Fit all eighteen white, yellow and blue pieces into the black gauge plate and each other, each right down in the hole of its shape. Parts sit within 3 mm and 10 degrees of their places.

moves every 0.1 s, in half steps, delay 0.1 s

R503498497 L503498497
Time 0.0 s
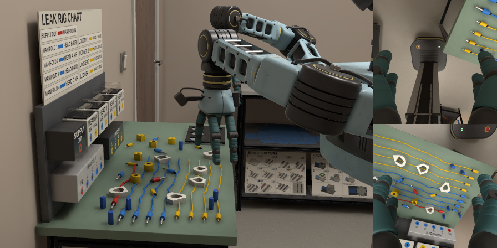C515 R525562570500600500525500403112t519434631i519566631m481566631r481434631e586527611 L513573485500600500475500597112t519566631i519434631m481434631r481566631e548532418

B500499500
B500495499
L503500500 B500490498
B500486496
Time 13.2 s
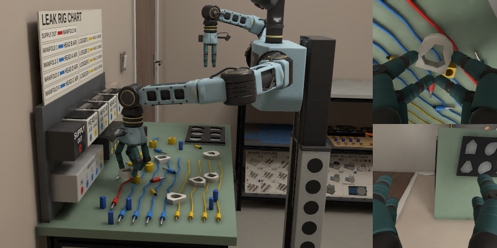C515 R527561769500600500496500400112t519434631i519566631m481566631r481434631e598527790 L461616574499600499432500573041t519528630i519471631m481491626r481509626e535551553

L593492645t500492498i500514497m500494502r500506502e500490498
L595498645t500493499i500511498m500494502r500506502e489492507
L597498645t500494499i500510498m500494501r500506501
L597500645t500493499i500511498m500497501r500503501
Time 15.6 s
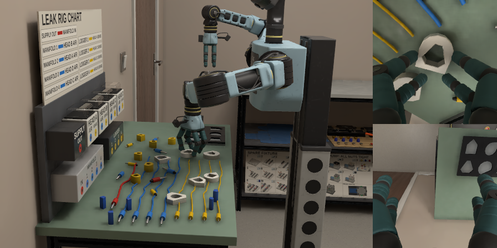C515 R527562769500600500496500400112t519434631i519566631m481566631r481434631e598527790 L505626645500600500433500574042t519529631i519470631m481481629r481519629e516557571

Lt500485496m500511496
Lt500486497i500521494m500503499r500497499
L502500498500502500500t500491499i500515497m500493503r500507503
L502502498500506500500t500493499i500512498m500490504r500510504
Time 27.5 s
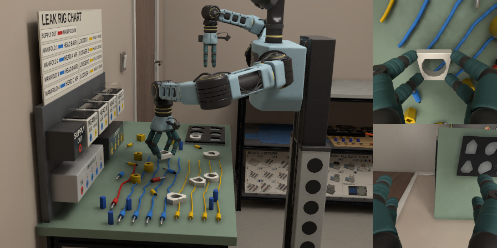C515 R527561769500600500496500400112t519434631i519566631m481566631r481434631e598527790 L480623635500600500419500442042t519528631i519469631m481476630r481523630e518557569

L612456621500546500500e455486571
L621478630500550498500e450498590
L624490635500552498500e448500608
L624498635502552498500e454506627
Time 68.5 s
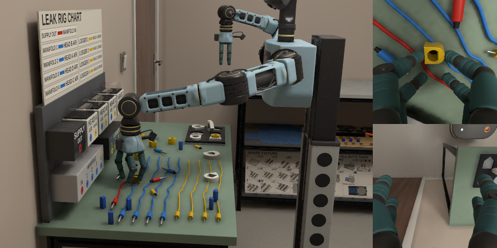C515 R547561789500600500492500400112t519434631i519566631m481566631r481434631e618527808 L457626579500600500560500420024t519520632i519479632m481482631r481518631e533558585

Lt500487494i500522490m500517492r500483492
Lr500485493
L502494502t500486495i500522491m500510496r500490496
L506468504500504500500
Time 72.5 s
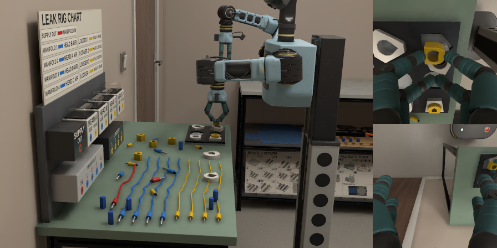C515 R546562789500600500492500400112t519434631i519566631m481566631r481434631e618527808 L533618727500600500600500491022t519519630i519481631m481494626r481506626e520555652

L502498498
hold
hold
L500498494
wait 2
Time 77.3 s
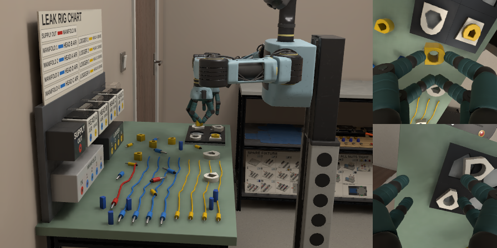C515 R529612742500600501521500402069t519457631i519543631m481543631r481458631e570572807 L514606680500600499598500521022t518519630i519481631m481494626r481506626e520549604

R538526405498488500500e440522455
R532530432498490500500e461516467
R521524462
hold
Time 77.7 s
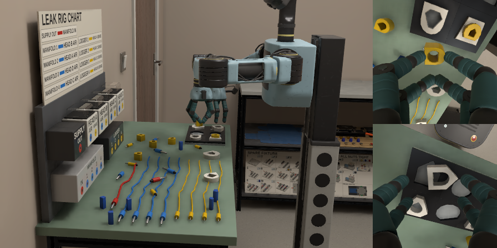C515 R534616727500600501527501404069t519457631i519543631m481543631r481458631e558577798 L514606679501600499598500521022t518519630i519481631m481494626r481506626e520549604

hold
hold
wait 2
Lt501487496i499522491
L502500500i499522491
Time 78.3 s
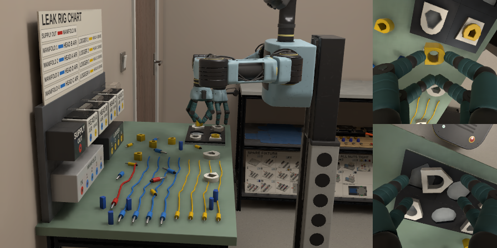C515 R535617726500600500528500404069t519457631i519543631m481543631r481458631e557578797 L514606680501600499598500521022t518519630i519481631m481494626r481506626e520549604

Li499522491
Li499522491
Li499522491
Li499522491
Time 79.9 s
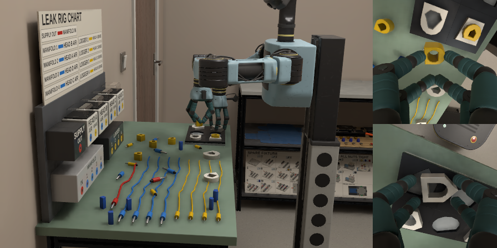C515 R535624727500600500529500404050t519467631i519533631m481533631r481469631e560580798 L514607680501600499598500521022t519519631i519481631m481494626r481506626e520549604

R502500498 Li499522491
Li499522491
Rr500499500 Li499522491
Li499522491
Li499522491
R504498498 Li499522491
Li499522491
Li499522491
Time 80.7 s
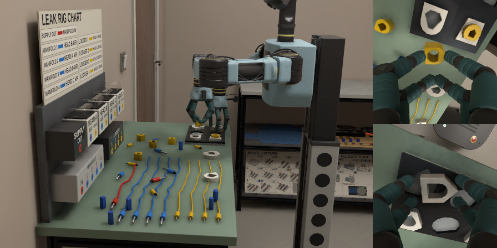C515 R535624727500600500529500404055t519464631i519535631m481535631r481465631e560580798 L514607680501600499598500521022t519519631i519481631m481494626r481506626e520549604

Li499522491
Li499522491
Li499522491
Rt500506500i500494500m500494500r500506500 Li499522491
R500502500t500512500i500488500m500488500r500512500 Li499522491
R500504500t500512500i500488500m500488500r500512500
Rt500502499i500497499m500497499r500503499
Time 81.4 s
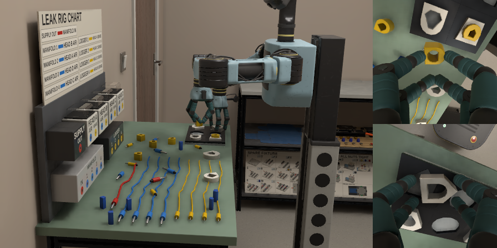C515 R535624727500600500529500404045t519470631i519531631m481531631r481469631e560580798 L514607680501600499598500521022t519519631i519481631m481494626r481506626e520549604

Rt500505499i500490498m500490498r500509498
Rt500511497i500482495m500482495r500517495
Rt500514496i500479493m500478493r500522493
Rm500480493
R502496500502498500500
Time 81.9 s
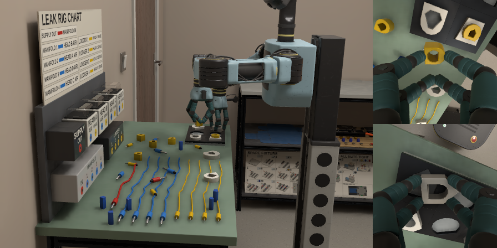C515 R535624727500600500529500404033t519476630i519525631m481525631r481475631e560580798 L514607680501600499598500521022t519519631i519481631m481494626r481506626e520549604

R502474500502492500500
R500452502500480500500
R498442506500448500500
R495450510500418498500
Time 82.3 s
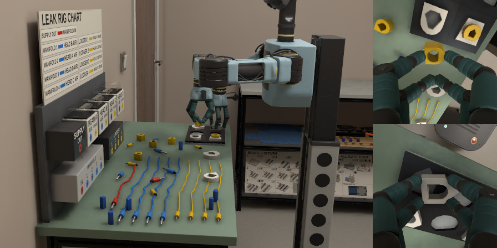C515 R535621727500600500533500406033t519476630i519524631m481524631r481475631e559579798 L514607680501600499598500521022t519519631i519481631m481494626r481506626e520549604

R495466514500394498500
R493484517500386500500
R493504517500382500500
R495522516500388500500
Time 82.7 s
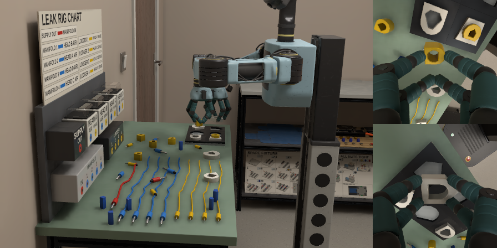C515 R534615729500600500577500436033t519476630i519524631m481524631r481475631e558574800 L514607680501600499598500521022t519519631i519481631m481494626r481506626e520549604

R497538512500410500500
R499544508500440500500
R500534504500468500500
R502518502
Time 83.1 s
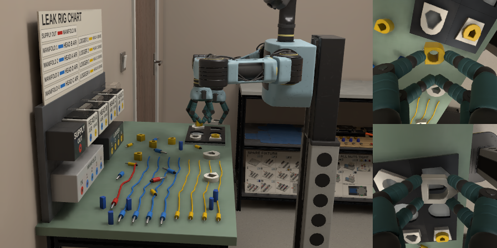C515 R533620731501600500599499485033t519476630i519524631m481524631r481475631e560573802 L514607680501600499598500521022t519519631i519481631m481494626r481506626e520549604

hold
hold
R502500500500500502500
hold
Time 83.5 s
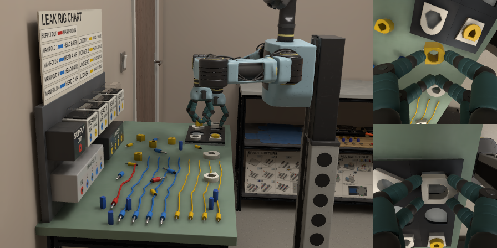C515 R533622732501600500600499491033t519476630i519524631m481524631r481475631e561574802 L514607680501600499598500521022t519519631i519481631m481494626r481506626e520549604

hold
hold
R502500498
R502506498502498500500
R500510498
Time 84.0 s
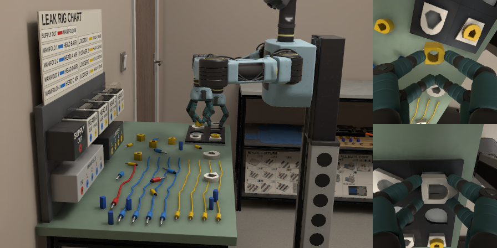C515 R533622732500600500600500491033t519476630i519524631m481524631r481475631e562573802 L514607680501600499598500521022t519519631i519481631m481494626r481506626e520549604

R500512498
R502512498
R502512500
R502510500
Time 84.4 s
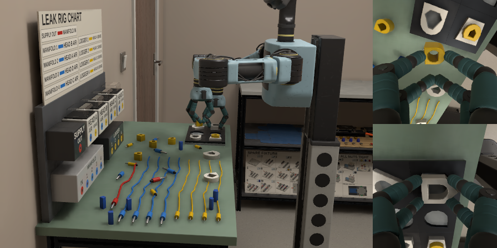C515 R533624732500600501600500492033t519476630i519524631m481524631r481475631e561574802 L514607680501600499598500521022t519519631i519481631m481494626r481506626e520549604

hold
hold
hold
hold
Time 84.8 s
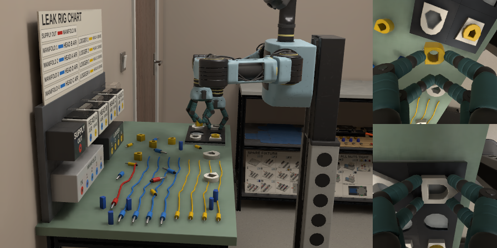C515 R533626732500600501600500492034t519475630i519525631m481525631r481475631e562575802 L514607680501600499598500521022t519519631i519481631m481494626r481506626e520549604

R502500498t500506498i500490497m500490497r500510497
Rt500499500i500499500m500499500r500499500
Rt500498500i500502500m500502500r500498500
Rt500496500i500504500m500504500r500496500
R502496500t500490500i500511500m500511500r500490500
R500490500t500487501i500515500m500515500r500488500
R490468501500502500500t500491501i500510500m500511500r500491500
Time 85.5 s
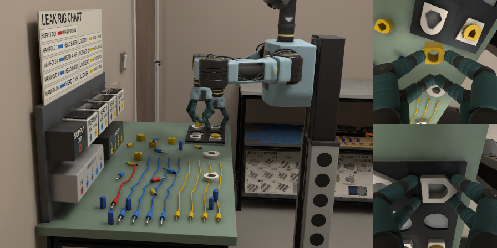C515 R533625732500600501600500492048t519468630i519532631m481532631r481468631e562575802 L514607680501600499598500521022t519519631i519481631m481494626r481506626e520549604

R470448502500508500500m500505500
R425440506500534500500i500501500
R381444510500564500500 L504500504
R348456514500588500500e437486459 L512500525500504500500
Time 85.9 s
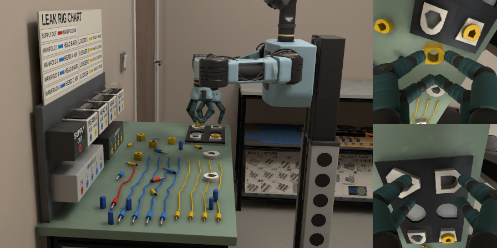C515 R525618733500600501598500481062t519461631i519539631m481539631r481462631e559573801 L514607680500600499598500521022t519519631i519481631m481494626r481506626e520549604

R332466514500598502500 L523502556500508500500
R326472516500604502500 L540508594502516502500
R326476518500604504500 L556514625502524502500
R332480518500602504500 L564520644502530502500
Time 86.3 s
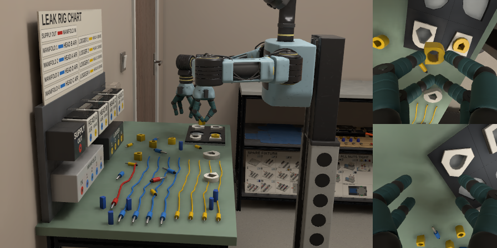C515 R497612735502600500573499432062t519461631i519539631m481539631r481461631e548571793 L518607690500600499599500516022t519519631i519481631m481494626r481506626e518549612

R344484515502594504500 L568524650502532500500
R373488512502572504500 L568530644502530500500
R405492508502546504500 L563534632502528502500
R443496505502524504500 L550538602504520502500
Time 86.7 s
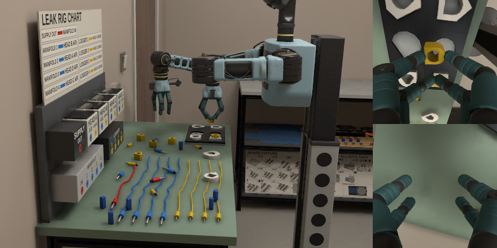C515 R472610737502600499532499405062t519461631i519539631m481539631r481461631e536567779 L528612715500600498600500498022t519519631i519481631m481494626r481506626e516552637

L536538573504512502500
L521526540504506500500
L511514517
hold
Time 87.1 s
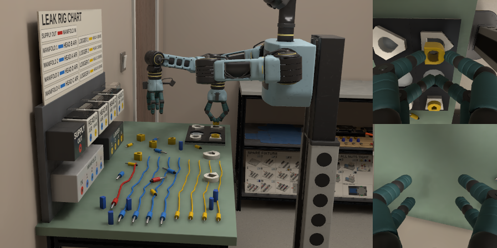C515 R467609738501600499525499403062t519461631i519539631m481539631r481461631e533565774 L533618727499600499600501491022t519519631i519481631m481494626r481506626e520555652

hold
hold
hold
L502502496
L500508496
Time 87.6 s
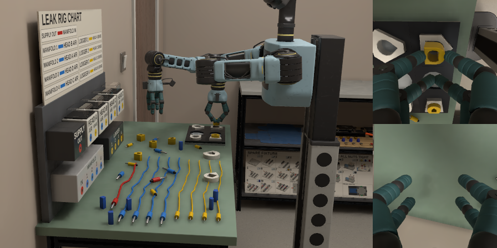C515 R467610738500600500525500403062t519461631i519539631m481539631r481461631e533566774 L534618727499600500600501491022t519519631i519481631m481494626r481506626e520555653

L500510496
L500512496
L502510498
L502512498
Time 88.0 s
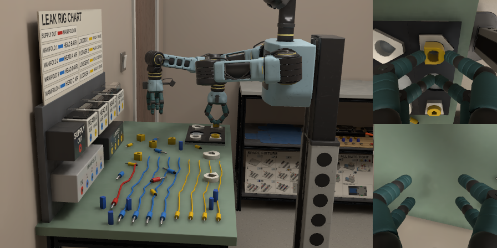C515 R467610738500600500525500403062t519461631i519539631m481539631r481461631e533566774 L534620727500600500600500491022t519519631i519481631m481494626r481506626e520556652

L502512498
L502512498
L502510498
L502510498
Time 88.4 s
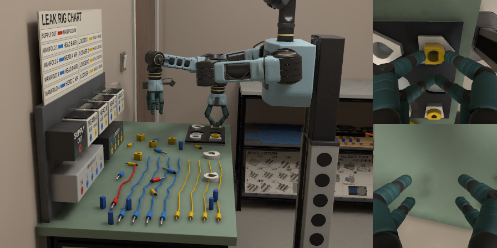C515 R467610738500600500525500403062t519461631i519539631m481539631r481461631e533566774 L534622727499600500600501491022t519519631i519481631m481494626r481506626e520557653

hold
hold
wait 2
L500500498t500493498i500512496m500503498r500497498
L500502498t499500500i500501500m500499500r500499500
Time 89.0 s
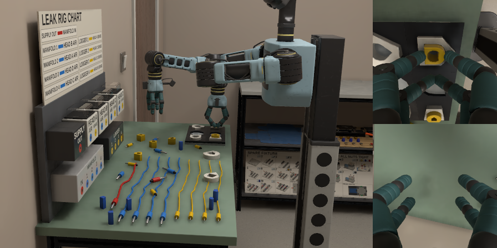C515 R467610738500600500525500403062t519461631i519539631m481539631r481461631e533566774 L534623727499600500600501491022t519519631i519481631m481494626r481506626e520557653

Lt500502500i500498500m500498500r500502500
L502498496t500504500i500496500m500496501r500504501
L502496496t500507500i500493500m500489502r500511502
L500490496t500507500m500486503r500514503
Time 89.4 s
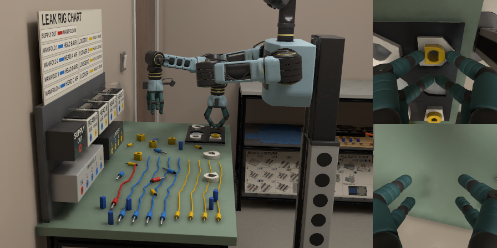C515 R467610738500600500525500403062t519461631i519539631m481539631r481461631e533566774 L534623727500600500600500491029t519523631i519478631m481491627r481509627e520558653

L497472486t500502500i500498500m500487503r500513503
L493456467500492500500m500491502r500509502
L482454426500462500500r500506501
R503498492 L470464383500430500500m500497501
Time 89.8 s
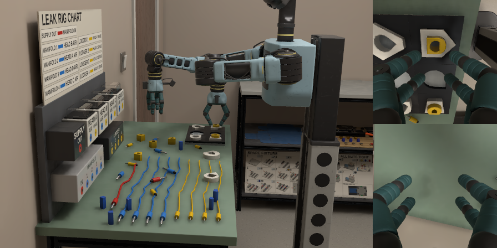C515 R467610738500600500525500403062t519461631i519539631m481539631r481461631e533566774 L533619724499600500600501494036t519526631i519474631m481477630r481523630e519556650

R511500465 L460478352500404500500m500498501r500502501
R520502431500502502500 L459488338498392500500
R531508388500504502500 L462496332498386500500
R542514357500504500500 L464498330498384498500
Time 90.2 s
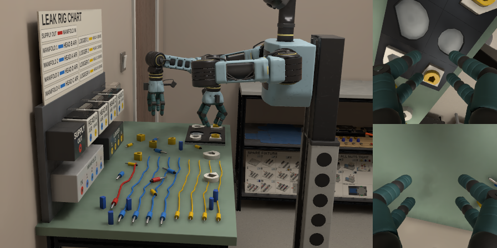C515 R468610731500600500525500403062t519461631i519539631m481539631r481461631e533566773 L526615701499600501589501545036t519526631i519474631m481475631r481526631e516553628

R548520337500506500500 L468500331498384498500
R550524332500506500500 L470500329498384498500
R548530335500506500500 L472500329498384498500
R547534349500504500500 L474500329498384500500
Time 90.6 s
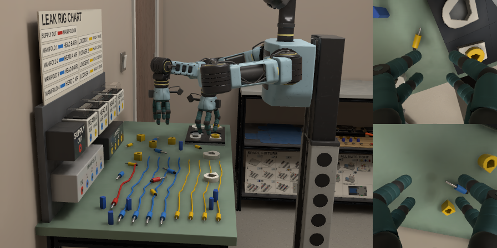C515 R476614705500600501521501402062t519461631i519539631m481539631r481461631e530569761 L520615672500600501543499590036t519526631i519474631m481474631r481526631e522553600

R538538381 L478500332496384500500
R527538416498502502500 L480500332496384500500
R516528455 L484500332496384498500
L486500330498384498500
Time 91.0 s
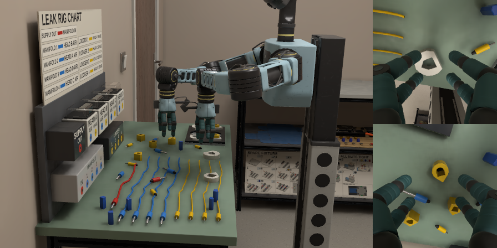C515 R482620685500600501520501402062t519461631i519539631m481539631r481461631e529571746 L516615644500600501478499598036t519526631i519474631m481474631r481526631e542552576

R504504496 L488500330498384500500
L490500329498384500500
L494500329498384500500
L498498327498384500500
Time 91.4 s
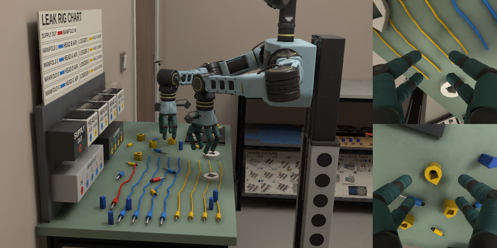C515 R482621684499600500519500402062t519461631i519539631m481539631r481461631e529572744 L514615616500600501423499563036t519526631i519474631m481474631r481526631e566550563

Re500502498 L500498327496384500500e597496488
L502498328496384500500
L504500330498384500500
L508502330498384500500
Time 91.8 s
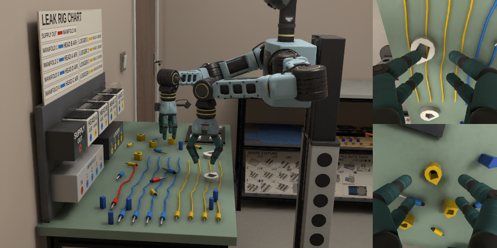C515 R482621684499600500519500402062t519461631i519539631m481539631r481461631e529572744 L514615587500600501400500502036t519526631i519474631m481474631r481526631e584549560

L510506336498388500500
L513510349498400500500
L512516379498426500500e506504499
L509520410498454500500
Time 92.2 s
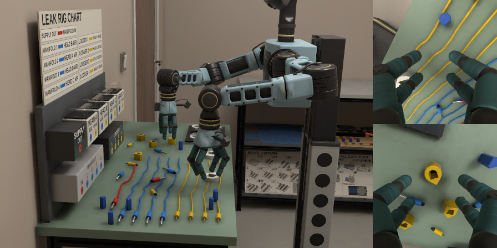C515 R482621684499600500519500402062t519461631i519539631m481539631r481461631e529572744 L515617561500600501417500444036t519526631i519474631m481474631r481526631e591548561

L506514448
L504508474496490500500
L505502492
hold
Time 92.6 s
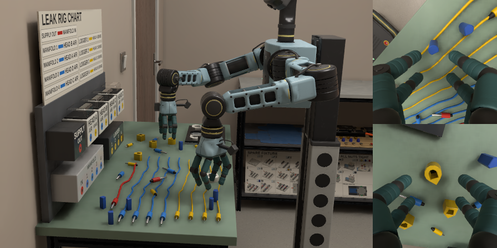C515 R482621684499600500519500402062t519461631i519539631m481539631r481461631e529573744 L516619552500600501426500433036t519526631i519474631m481474631r481526631e591549561

hold
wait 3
R502498504 L502496504
hold
hold
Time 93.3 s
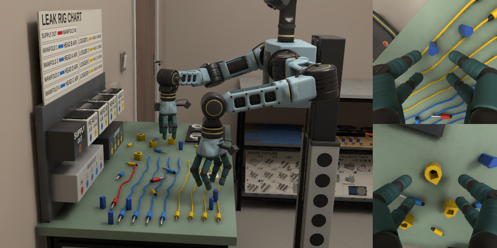C515 R482621684499600500519500402062t519461631i519539631m481539631r481461631e529572744 L516619552500600500426500433036t519526631i519474631m481474631r481526631e591549561

L502498504
hold
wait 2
R504510504500498500500t500512500i500488500m500488500r500512500
R504520504
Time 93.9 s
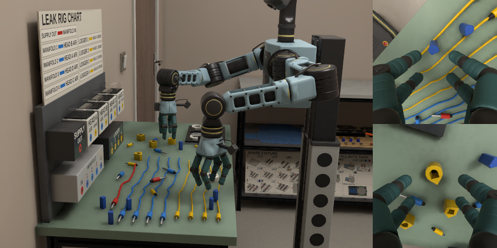C515 R482621684499600500519500402061t519462631i519539631m481539631r481462631e529572744 L516619552500600500426500433036t519526631i519474631m481474631r481526631e591549561

R504526504t500512500i500488500m500488500r500512500
R502524502500498500500t500513500i500488500m500488500r500512500
R502516502t500513500i500488500m500488500r500512500
Rt500506500i500489500m500489500r500511500
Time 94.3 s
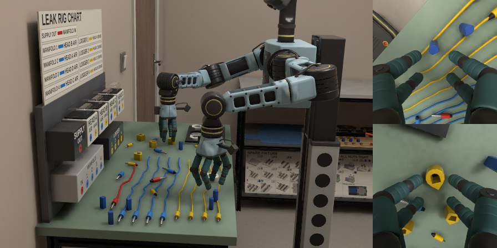C515 R482625684500600500521500402029t519479632i519524631m481524631r481477631e530574745 L516619552500600500426500433036t519526631i519474631m481474631r481526631e591549561

Ri500499500m500494500r500505500
Rt500504498i500495498m500497499r500502499
Rt500510496i500487495m500491496r500508496
R504496502t500515495i500479492m500484493r500516493
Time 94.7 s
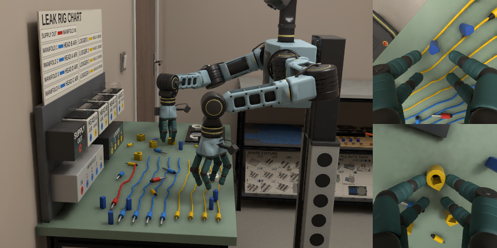C515 R482626684500600500521500402023t519482631i519521631m481516631r481484630e530574744 L516619552500600500426500433036t519526631i519474631m481474631r481526631e591549561

R507474509500498500500t500516494i500477490m500483492r500517492
R515448517500488500500i500477491m500489495r500511495
R527434534500456500500t500514495
R542436552500422500500
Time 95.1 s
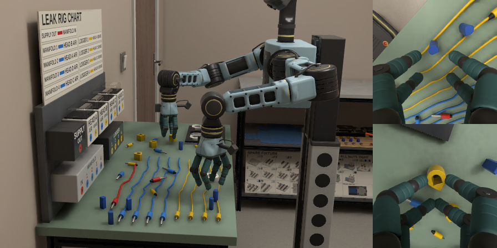C515 R483621686500600500525500403021t519484631i519521631m481506627r481494626e530573746 L516619552500600500426500433036t519526631i519474631m481474631r481526631e591549561

R551448564500394498500
R556462573500382498500
R558476575500376498500
R560484575502374498500
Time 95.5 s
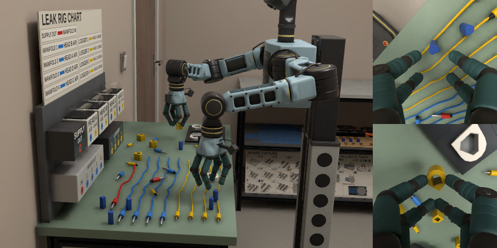C515 R491613696499600500574501433021t519484631i519521631m481506627r481494626e530571759 L516619552500600500426500433036t519526631i519474631m481474631r481526631e591549561

R560492575502374498500
R560496575502374498500
R560498575500374498500
R560500575500374498500
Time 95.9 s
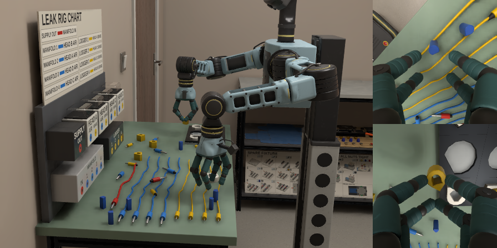C515 R500612708499600500600501498021t519484631i519521631m481506627r481494626e534569774 L516619552500600500426500433036t519526631i519474631m481474631r481526631e591549561

R560502575502374498500
R560506575502376498500
R560512575502376498500
R558518575500382498500
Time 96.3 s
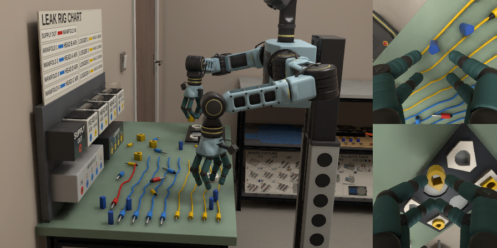C515 R510612721499600500576501565021t519484631i519521631m481506627r481494626e542567788 L516619552500600500426500433036t519526631i519474631m481474631r481526631e591549561

R551526564500410498500
R542532552500444498500
R525526532500472498500
R513514517
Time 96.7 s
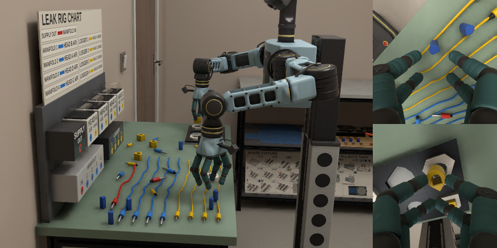C515 R518617731500600500537500593021t519484631i519521631m481506627r481494626e552566798 L516619552500600500426500433036t519526631i519474631m481474631r481526631e591549561

hold
hold
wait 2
R502500498502502500500
R500502496502504498500
